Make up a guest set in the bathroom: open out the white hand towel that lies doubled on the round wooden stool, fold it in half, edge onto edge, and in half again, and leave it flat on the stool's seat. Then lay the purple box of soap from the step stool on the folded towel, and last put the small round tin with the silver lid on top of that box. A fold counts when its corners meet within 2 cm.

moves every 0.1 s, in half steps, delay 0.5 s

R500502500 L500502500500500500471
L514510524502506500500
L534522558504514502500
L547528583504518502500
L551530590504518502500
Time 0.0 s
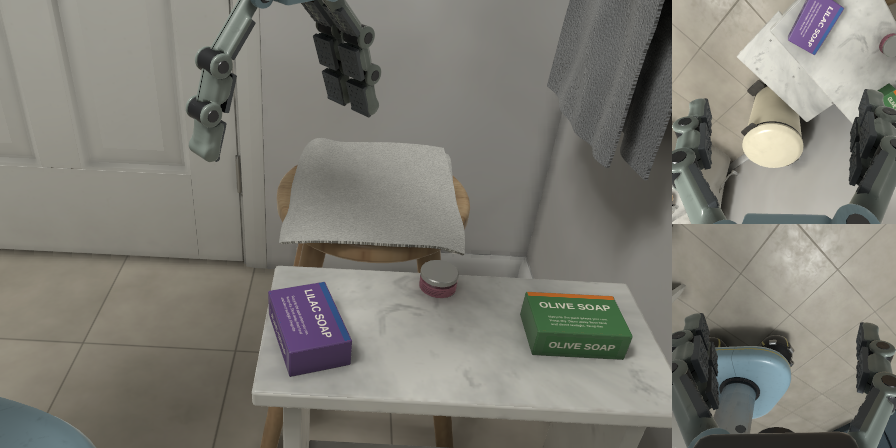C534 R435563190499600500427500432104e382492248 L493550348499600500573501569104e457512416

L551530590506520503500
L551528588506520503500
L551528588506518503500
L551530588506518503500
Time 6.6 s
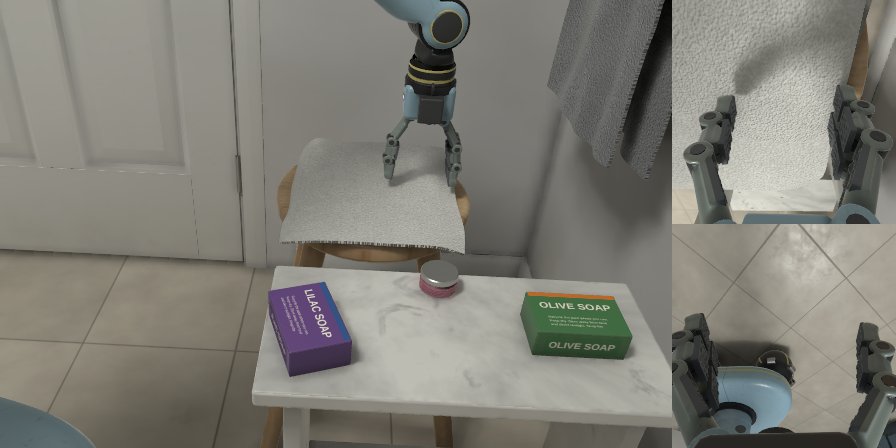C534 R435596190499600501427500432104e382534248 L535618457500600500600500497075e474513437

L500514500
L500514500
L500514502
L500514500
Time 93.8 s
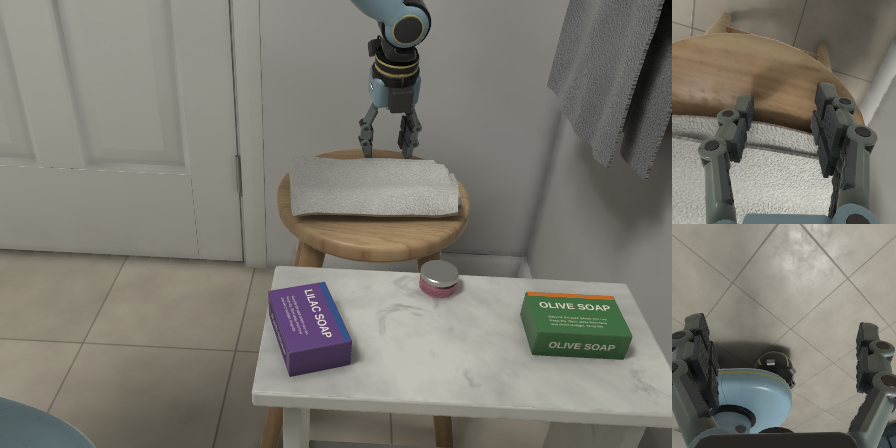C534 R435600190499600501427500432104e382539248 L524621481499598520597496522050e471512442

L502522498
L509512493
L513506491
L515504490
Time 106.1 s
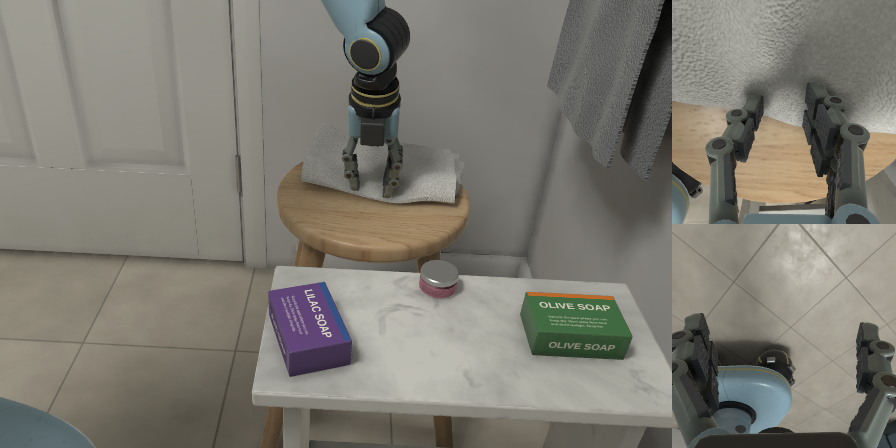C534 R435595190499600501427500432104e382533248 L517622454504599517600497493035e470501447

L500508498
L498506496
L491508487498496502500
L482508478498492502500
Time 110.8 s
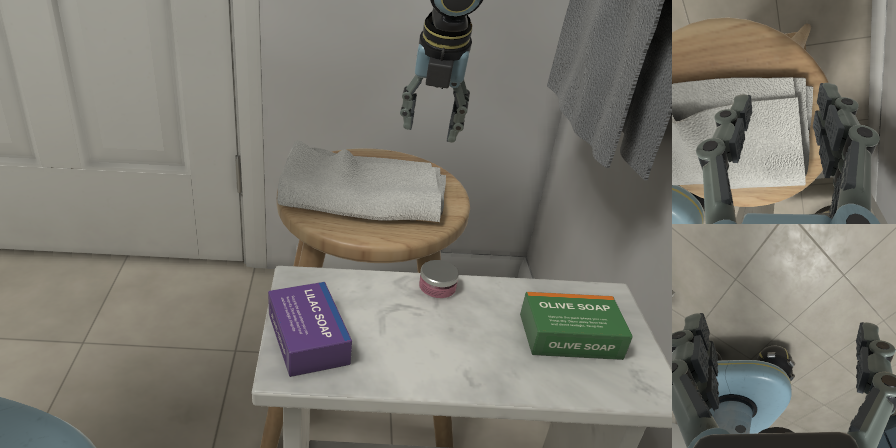C534 R435587190499600501427500432104e382523248 L539604470500597525597506478052e476504437

R500508500e500508500 L500508500
R500522502e500524500 L500520500e502512502
R498540502e500542500 L498538502e502528500
R498554502e500550500 L500550502e503542494
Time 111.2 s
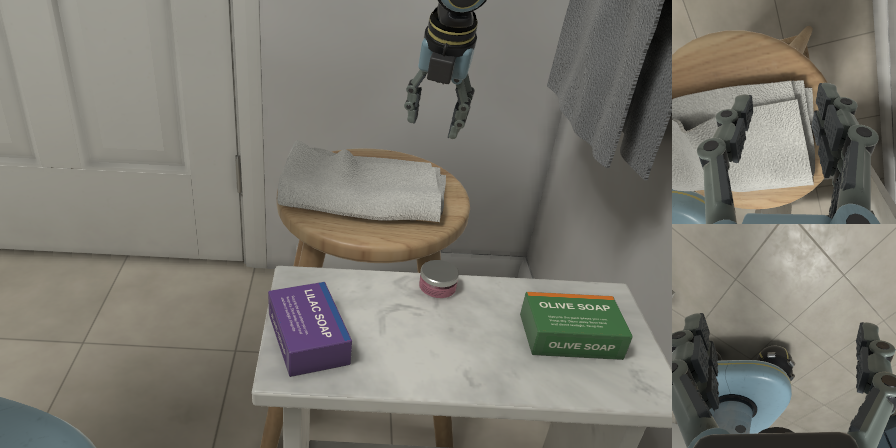C534 R435587190499600501427500432104e382523248 L540603470499596527595509471051e477504436

R500552500e500550498 L500552502e505546492
R500546500500500500500e502548498 L502546500e505540494
R500538500e500548498 L500540500e504530502
R500534498e500550500 L502536498e504526504
R500522498e500552500 L502528498e505514513
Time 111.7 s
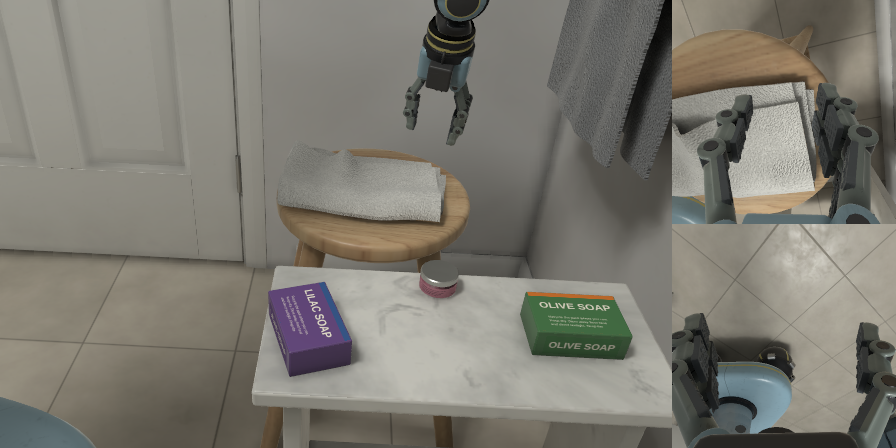C534 R435592190499600501427500432104e382527248 L539607471499596527595509471051e477508436

R500508498 L502514498
hold
hold
hold
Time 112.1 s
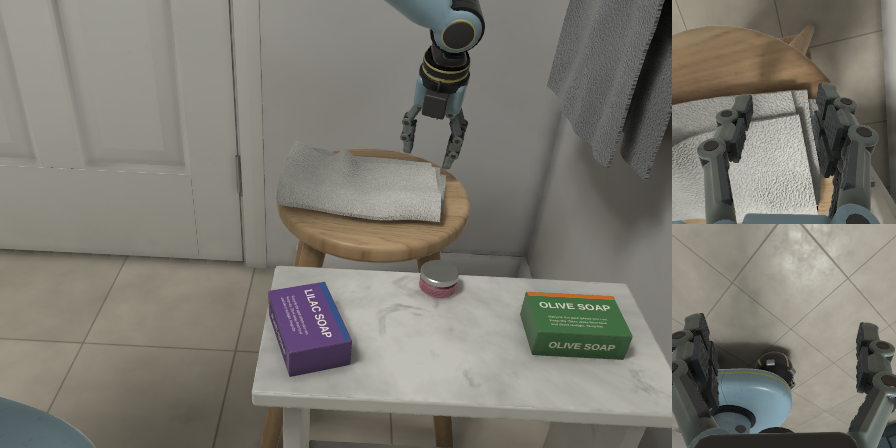C534 R435602190499600501427500432104e382538248 L539617471499596527595509471051e478517434

R500504500
hold
hold
L500508502
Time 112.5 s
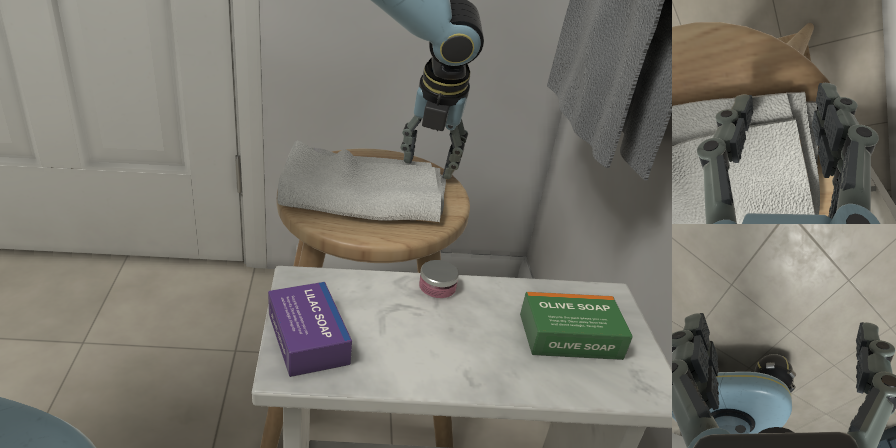C534 R435604190499600501427500432104e382545248 L540620470500596527595508471052e478519436

L500512502
L500514500
L502514500
L500516502
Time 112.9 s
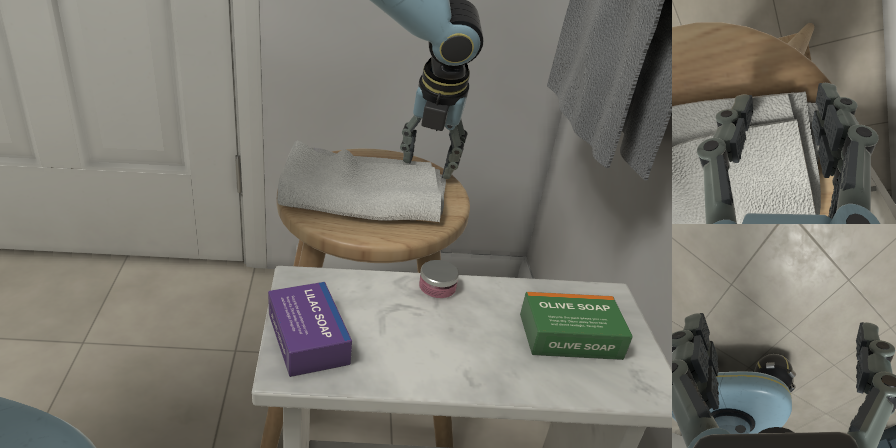C534 R435604190499600501427500432104e382545248 L540620470499596527595508471051e478519435

L498500500
hold
hold
hold
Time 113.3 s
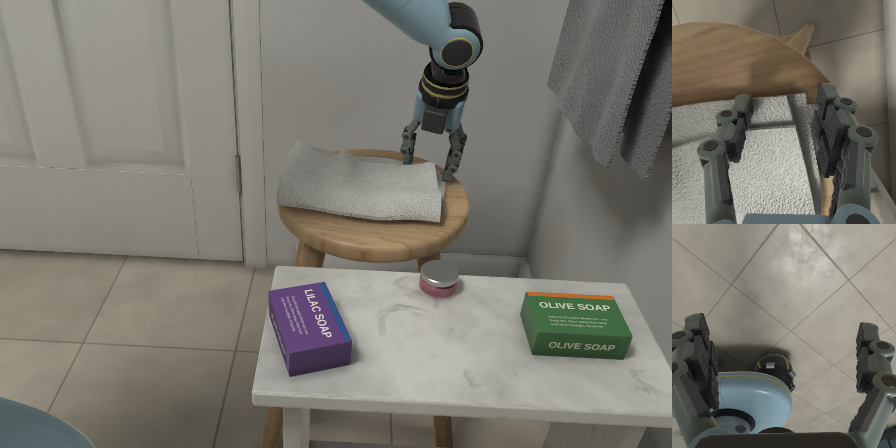C534 R435604190499600501427500432104e382545248 L540622470500596526595508471052e478521434

hold
hold
hold
L500504502
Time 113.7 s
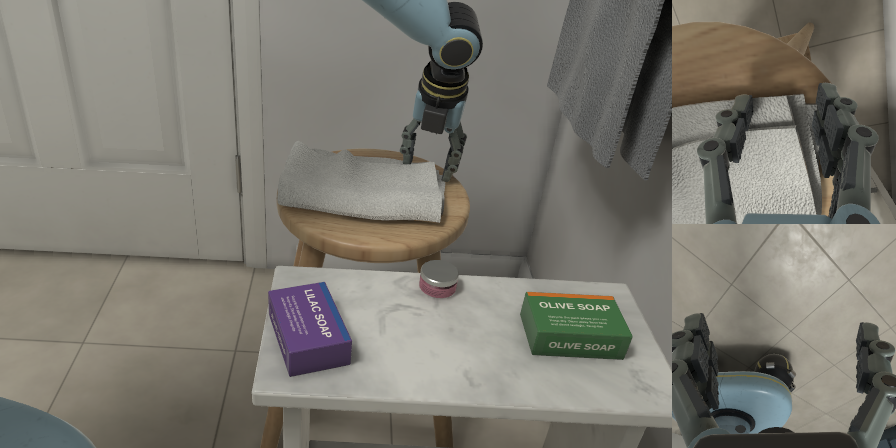C534 R435604190499600501427500432104e382545248 L540622470500596526595508471052e478521434

hold
L500506500
L500506500500500500496
L502504500
L504504500500500500494
L506506501
L506506499500500500495
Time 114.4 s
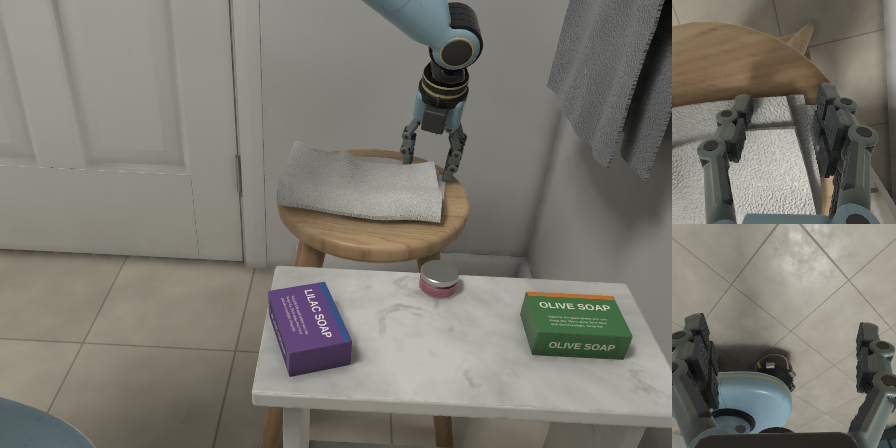C534 R435604190499600501427500432104e382545248 L540622470500596526595508471051e478521434

hold
L504506498500500500496
L506506499
L506506499500500500495
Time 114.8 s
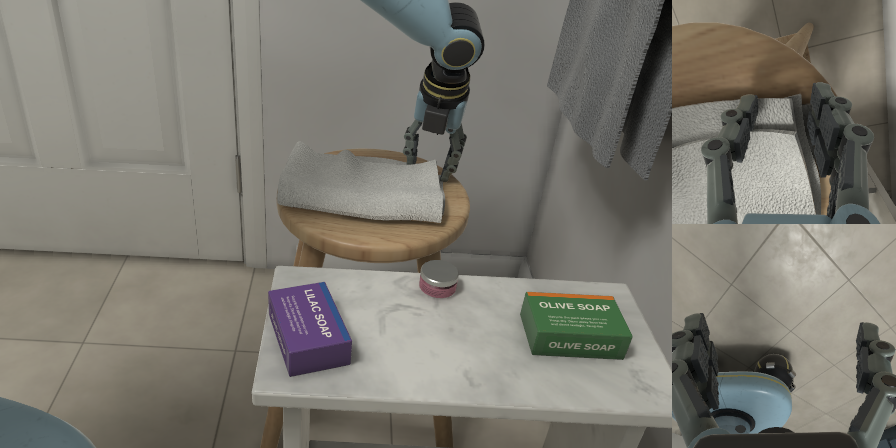C534 R435604190499600501427500432104e382545248 L540622470500596526595508471043e479522434

L506506499
hold
L502504500
hold
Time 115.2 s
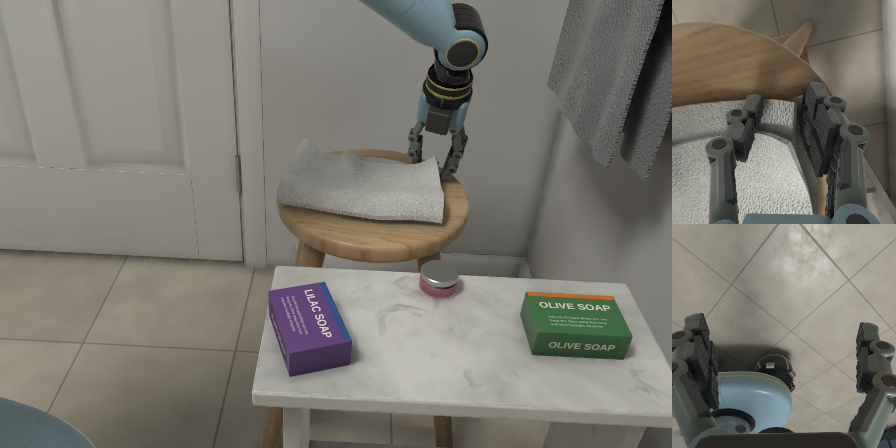C534 R435604190499600501427500432104e382545248 L541622470499597526595508471035e479523432

hold
L502502500506498503500
L502500498509496507500
L504500500509498509500
L504498500505498507500
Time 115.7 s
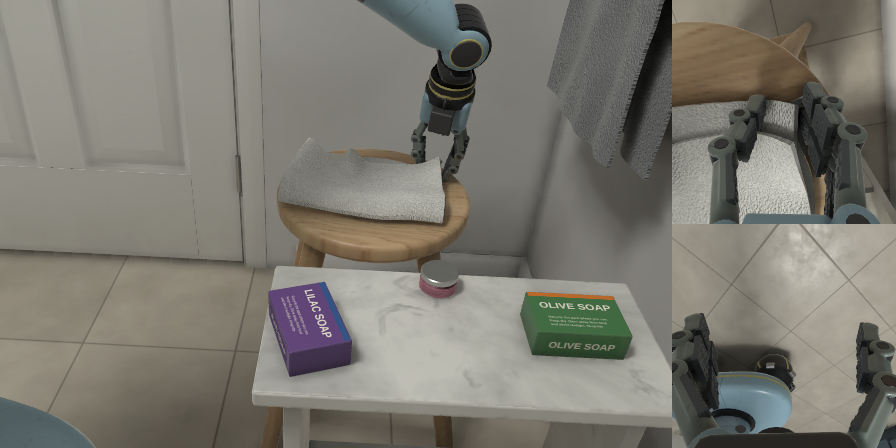C534 R435604190499600501427500432104e382545248 L542622470499597526595509471030e480524431

L502490502
L500482502500500498500
L500476500499502492500
L498474500495504489500
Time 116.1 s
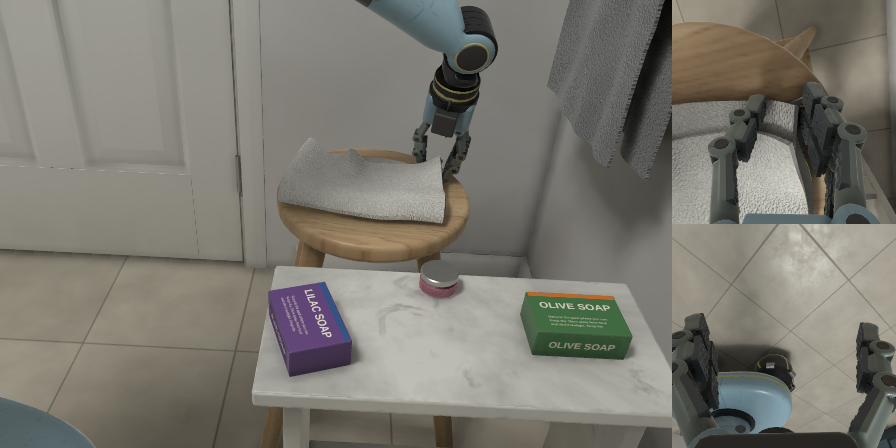C534 R435604190499600501427500432104e382545248 L542621470495595530595513473030e481525429

L496476500495504489500
L498482498495502491500
L498492496
hold
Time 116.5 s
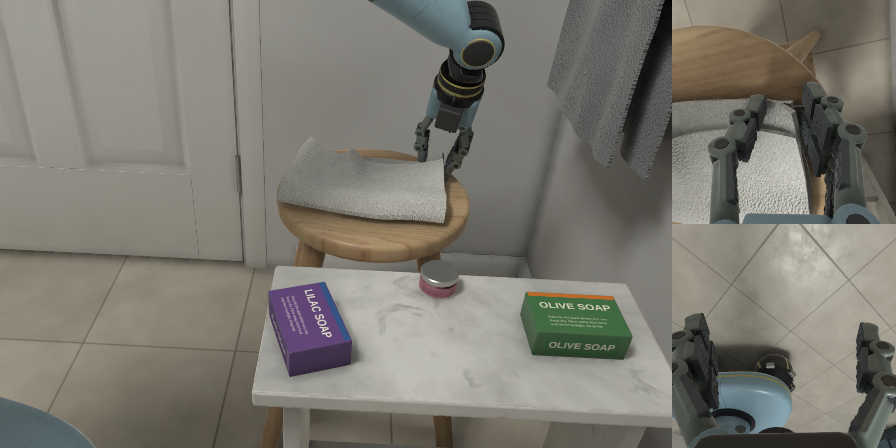C534 R435604190499600501427500432104e382545248 L542618470495595531596514474030e482524429

hold
hold
L498502500496486498506
L496502500490472495500
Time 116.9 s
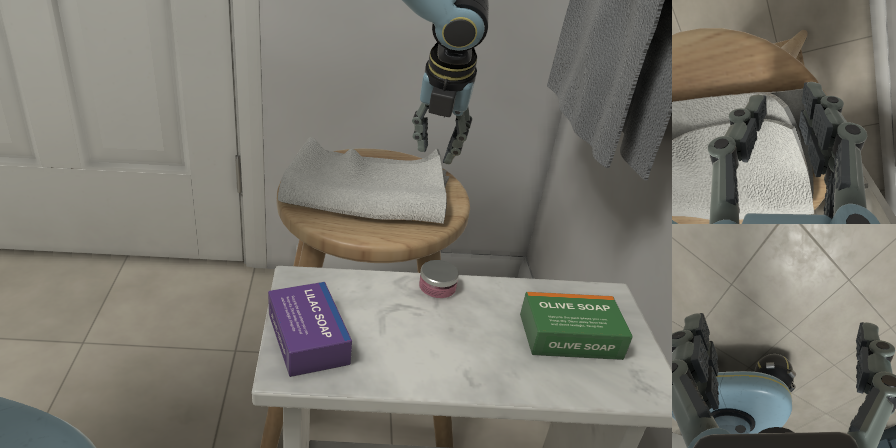C534 R435604190499600501427500432104e382545248 L542613470502596529596506471030e480511438

L496502500488466495500
L496504500488466495500
L496504498488464495500
L496502498488464495500
L496502498488466495500
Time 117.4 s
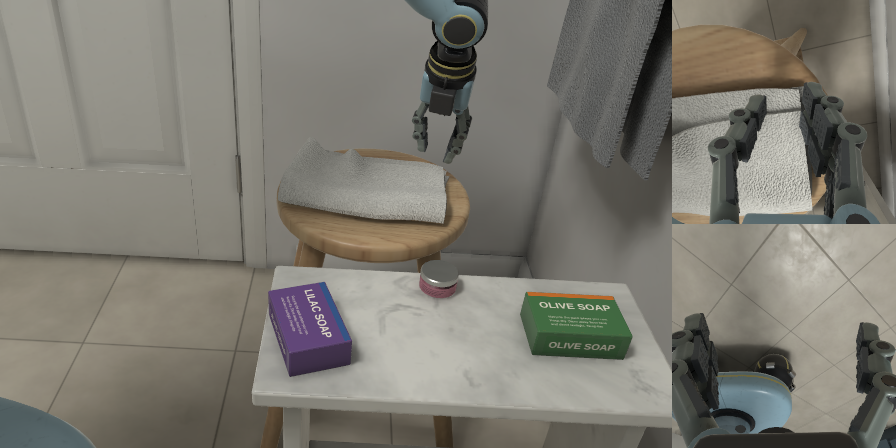C534 R435604190499600501427500432104e382545248 L542613469502596528597505475031e480509439

L496504500488466495500
L496504498488464495500
L496502498488464495500
L496502498488466495500
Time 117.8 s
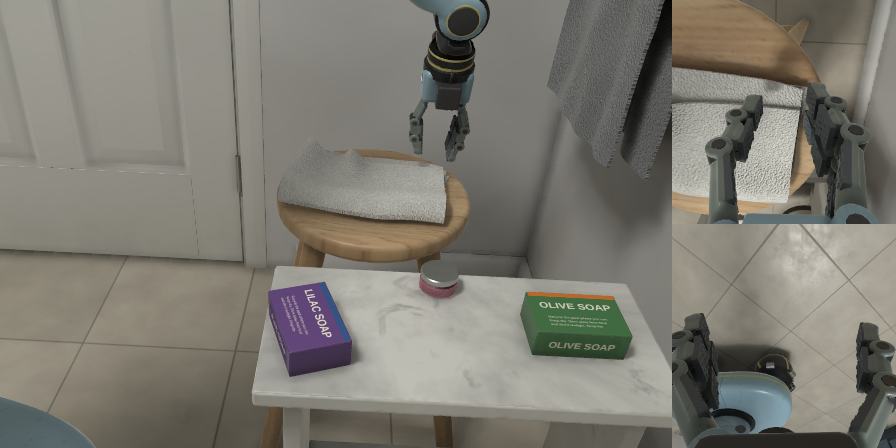C534 R435604190499600501427500432104e382545248 L541613469500598519600500501036e480511438

L496502500490466495500
L496504500488466495500
L498504498488466495500
L496504498488464495500
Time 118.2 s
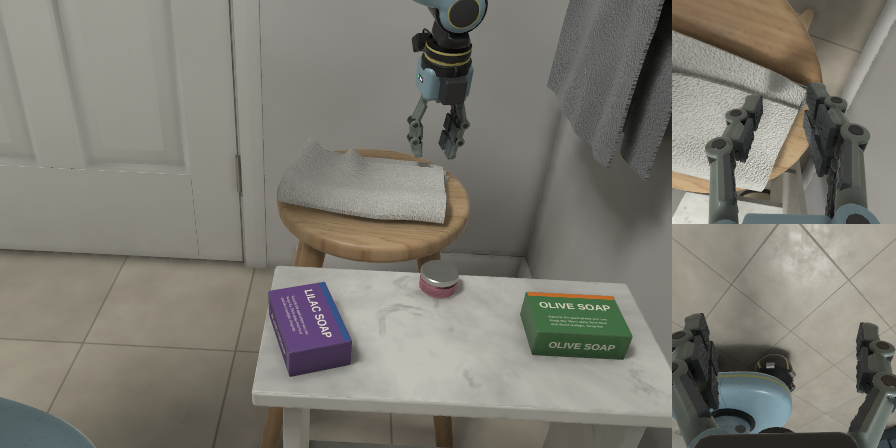C534 R435604190499600501427500432104e382545248 L540614469500599511596497527036e480511438

L496502498488464495500
L498502498488466495500
L498502498488466495500
L496502500488466495500
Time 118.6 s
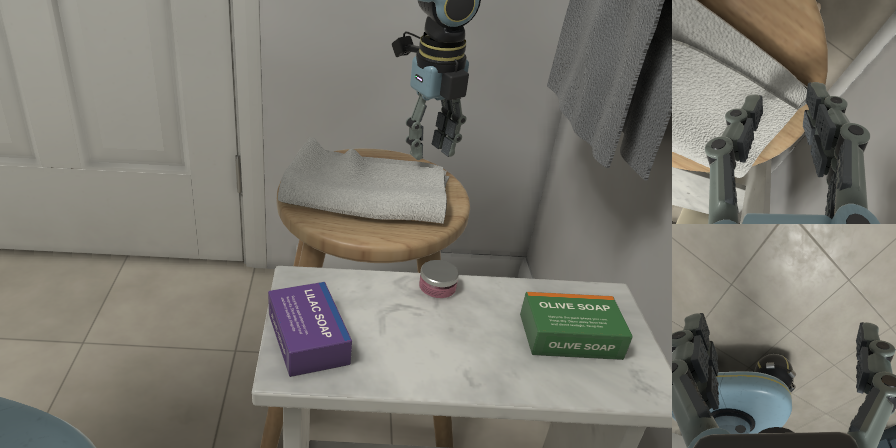C534 R435604190499600501427500432104e382545248 L539613468502600503586497551036e479511439

L498502500488466495500
L498502498488466495500
L496504498488464495500
L496504498488466495500
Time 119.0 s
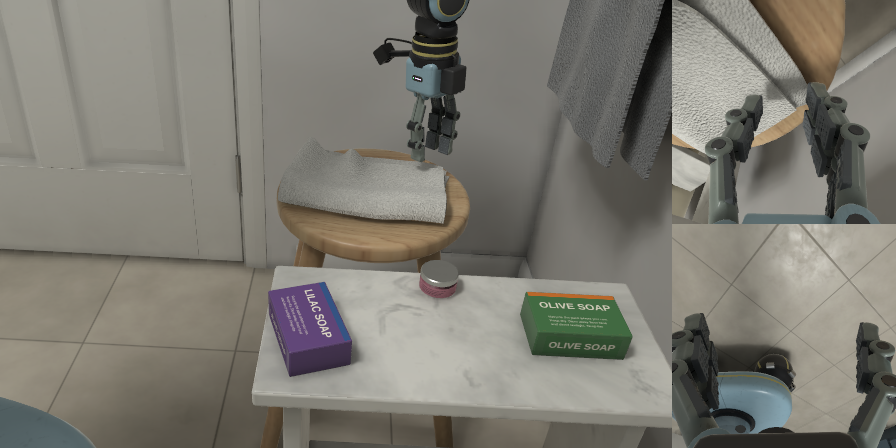C534 R435604190499600501427500432104e382545248 L539614468507600496569499572036e478511440

L498508500490470497500
L500516500492476497500
L500524500494484497500
L500518500498492498500
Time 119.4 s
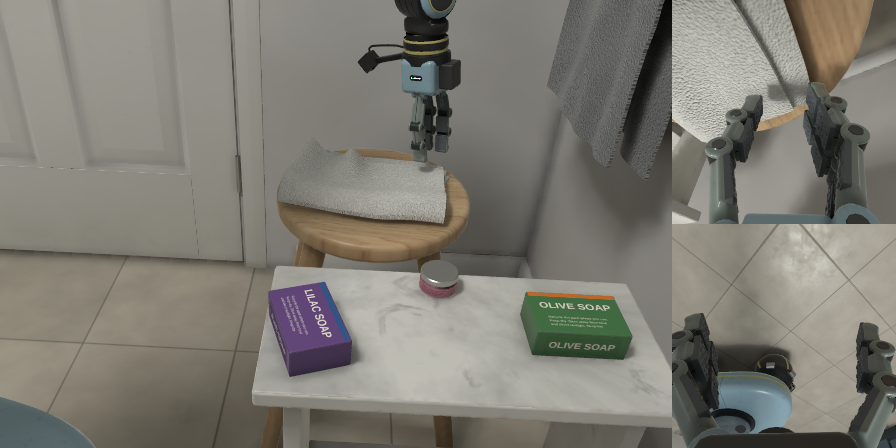C534 R435604190499600501427500432104e382545248 L538614467513599490549503587036e476509442

hold
hold
L502504500
L502508500
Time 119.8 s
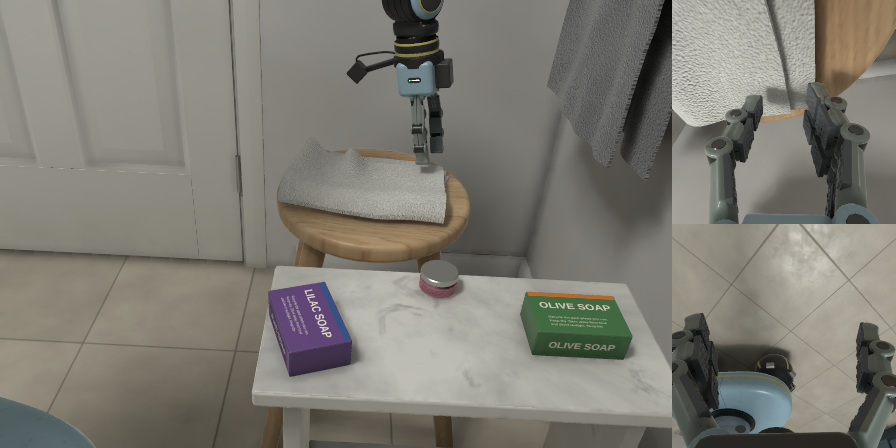C534 R435604190499600501427500432104e382545248 L538615467518597486528509596036e475510443

L502510502
L500512502
L500514500
L500514500
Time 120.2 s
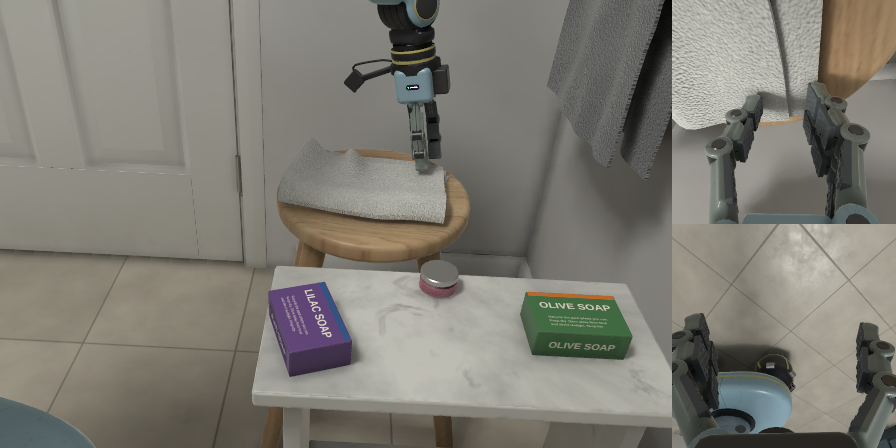C534 R435604190499600501427500432104e382545248 L538617467519597486524509597036e474512442

L502514502
L502514502
L500502500
hold
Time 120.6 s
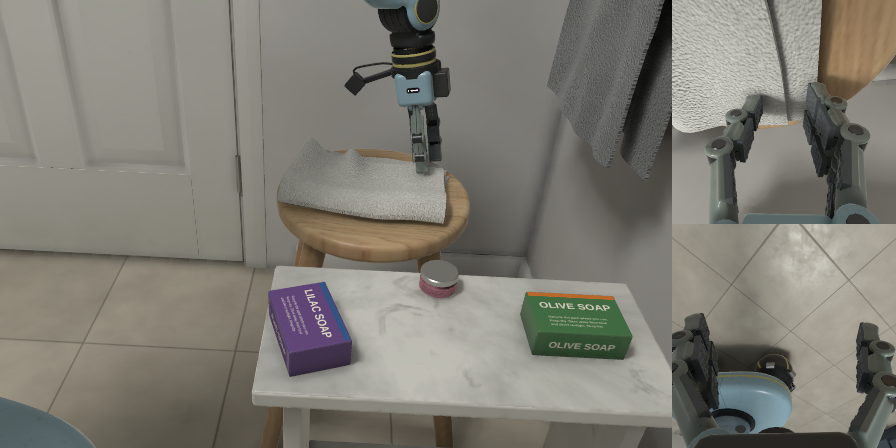C534 R435604190499600501427500432104e382545248 L538619467519597486525509596036e473515441

L500504500
hold
hold
hold
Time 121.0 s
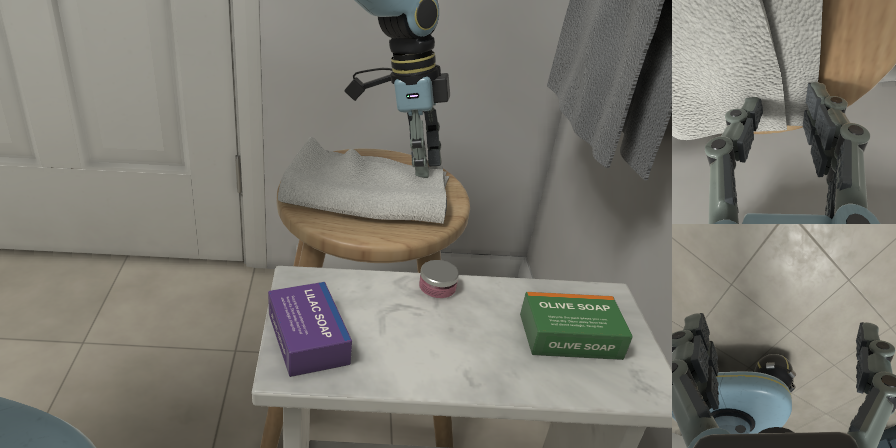C534 R435604190499600501427500432104e382545248 L538621467519597486525509596036e474519439

L500504500500500500497
L500504500496500500506
L502506500488502501500
L502506500488502503500
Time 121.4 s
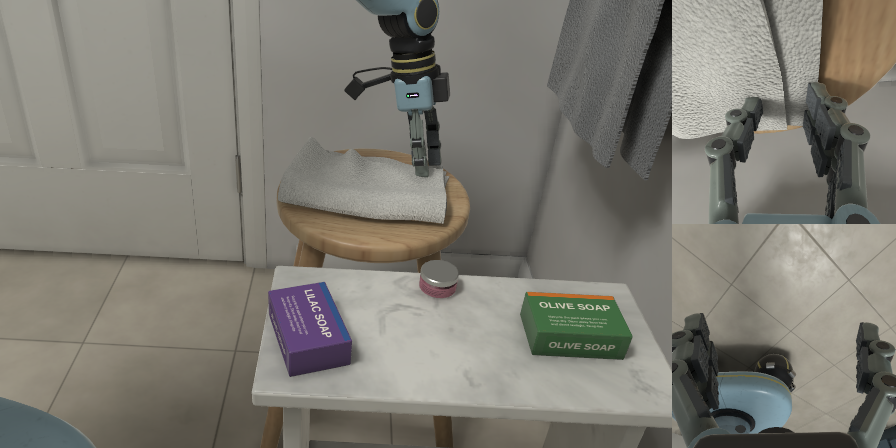C534 R435604190499600501427500432104e382545248 L538620467519597486525509596036e473518440

L498508496
hold
hold
L500506500
hold
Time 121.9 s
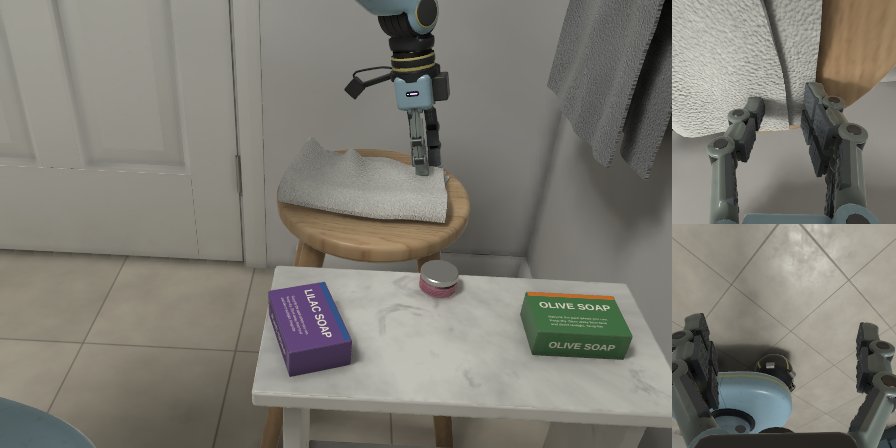C534 R435604190499600501427500432104e382545248 L538620467519596482525513596032e475521437

L500506500498500500496
L500506502498500498500
L500506502499502494496
L500506504497502490500
L500506504497500490496
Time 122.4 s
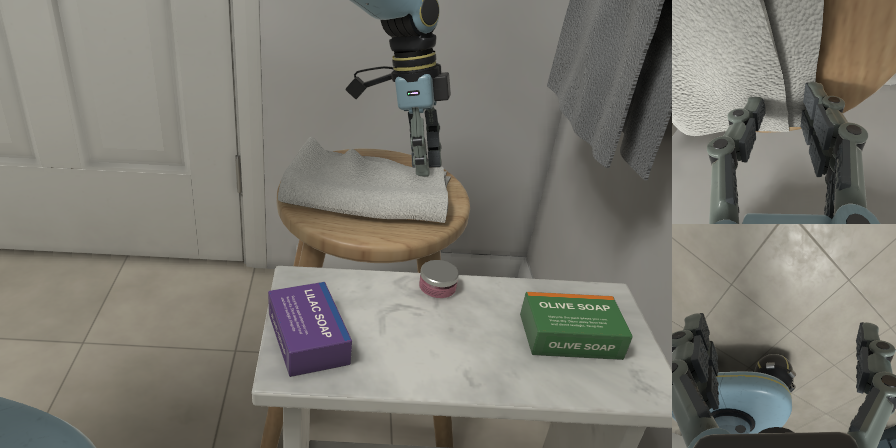C534 R435604190499600501427500432104e382545248 L538620467518596479525516595032e477524434

L500506504497498490500
L500506504497500490496
L499508506497500488500
L499508506497500488500
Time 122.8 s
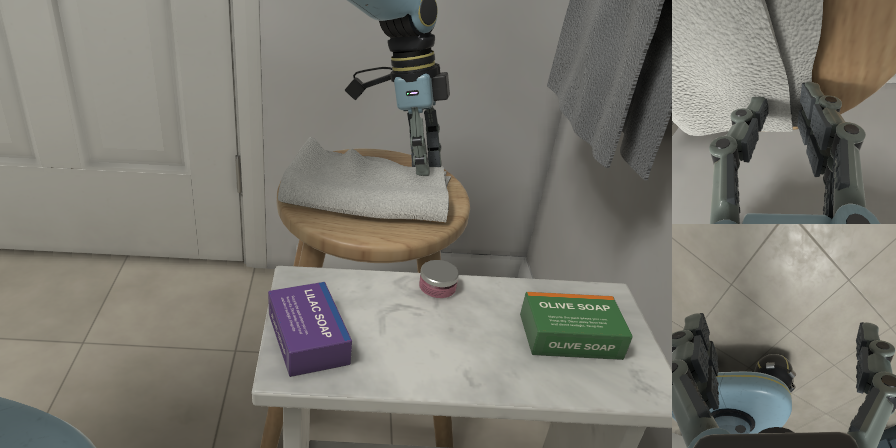C534 R435604190499600501427500432104e382545248 L538620467520596478526516595026e476524434

hold
hold
hold
L502488502
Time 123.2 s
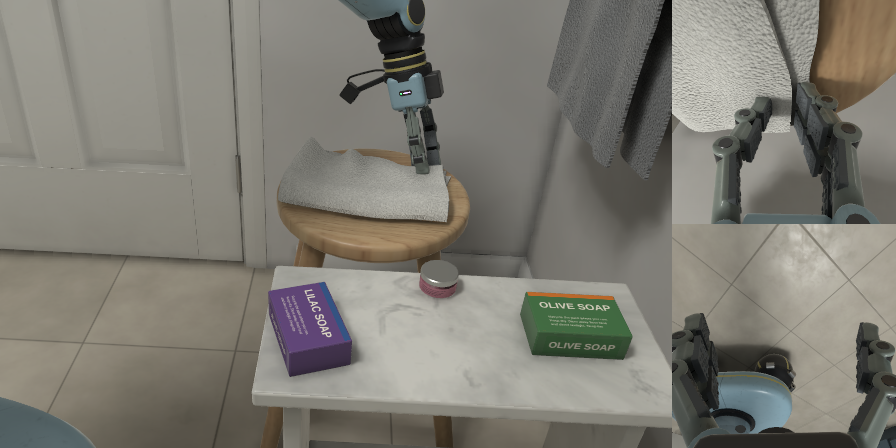C534 R435604190499600501427500432104e382545248 L538620467527593476527516595019e473523437

L500474502502502498540
L498476498506510503540
L500486496510518505540
L504490496511526507540
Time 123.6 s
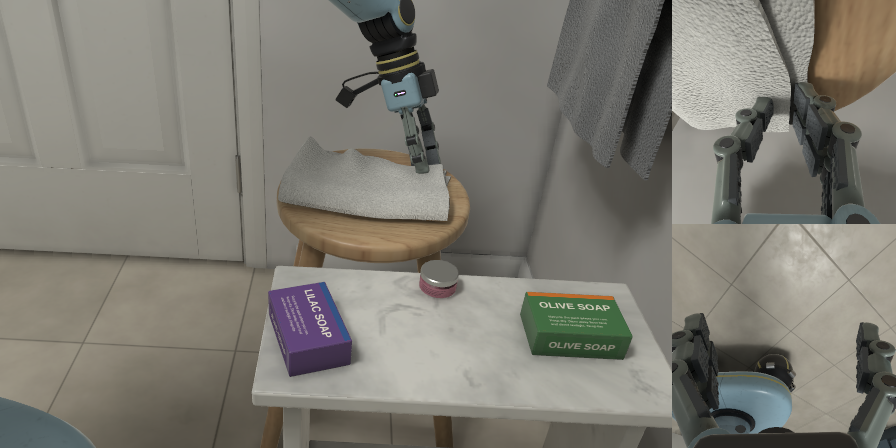C534 R435604190499600501427500432104e382545248 L538620468532591475528516595018e472523438

L502494498513528507540
L502496498515530508539
L500496498515530508500
L502496496515530510500
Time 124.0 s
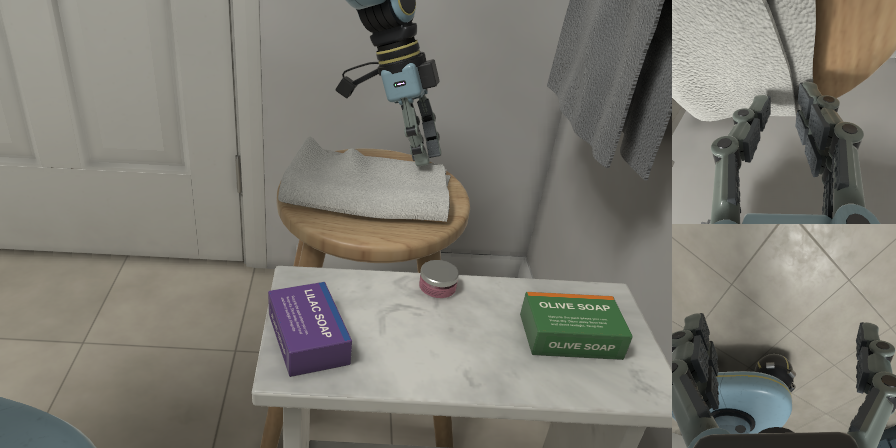C534 R435604190499600501427500432104e382545248 L537616468531592476531514594029e471515443

L502496496517530510500
L502496496515530508500
L502496498515530508500
L504496498515528508500
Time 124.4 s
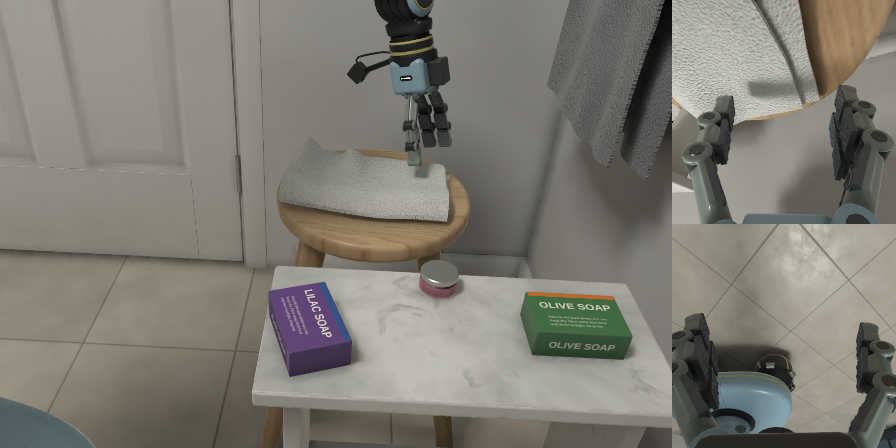C534 R435604190499600501427500432104e382545248 L538614467521596480549507587084e474512442

L502496496515528508500
L502494498515530510500
L502494498515530510500
L504496498515528508500
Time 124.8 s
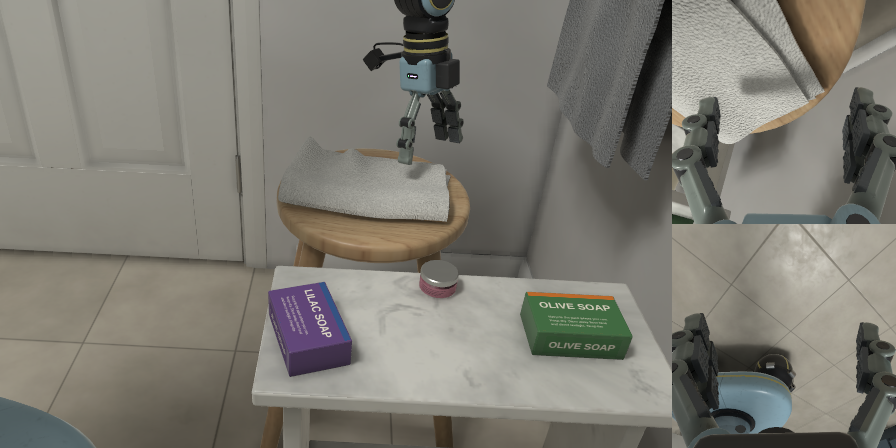C534 R435604190499600501427500432104e382545248 L538613466511599488567501574095e477509441

L502496496515528508500
L504496496515530508500
L504496498515528508500
L502498498510516505500
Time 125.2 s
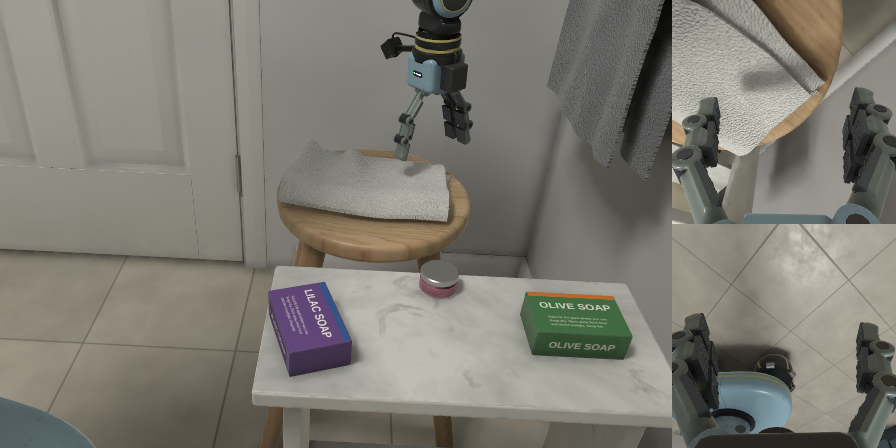C534 R435604190499600501427500432104e382545248 L539611466503600498582499558095e479507440

hold
L500502500
hold
R500500500
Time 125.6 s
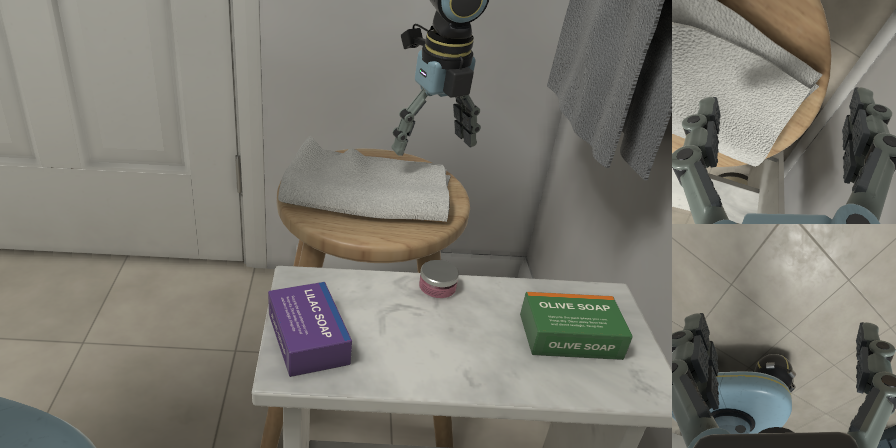C534 R435604190499600501427500432104e382545248 L540610465498600509592498538095e482504439

R500492500e500490500 L500496500e500494500
R500478498e500474500 L502484500e498482502
R500464498e500458500 L502468500e496468504
R500454500e500450500 L500456498e500452504
R500448500e500448502 L500450500e504440504
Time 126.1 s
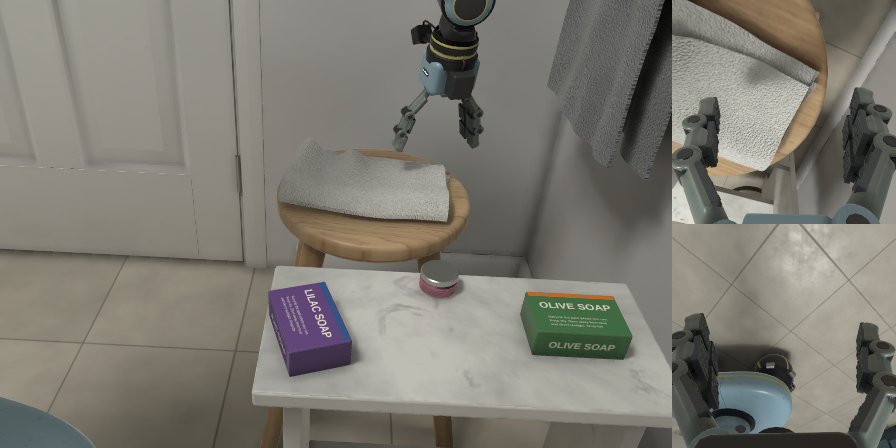C534 R435604190499600501427500432104e382545248 L540609465496599513595499532095e482504439

R500454500e500450502 L500454500e500448504
R500462500500500500500e500450502 L502460500e495460506
R500466500e500450500 L500466500498500500500e491470505
R500464500e500450500 L500466502e493468505
